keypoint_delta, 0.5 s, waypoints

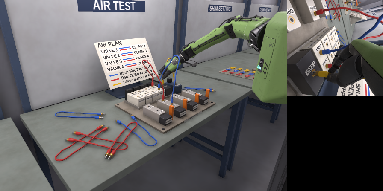R 128 378 1186, -50 79 36, -64 -5 -77, 0, tips 19 39 124, 21 57 126, 6 32 89, -10 39 106. Base. Camera 1361, 0 39 92, 100 0 0

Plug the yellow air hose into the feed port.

R500502500501500500501500500t501502499i500498499m500501502r500499499 B500500500
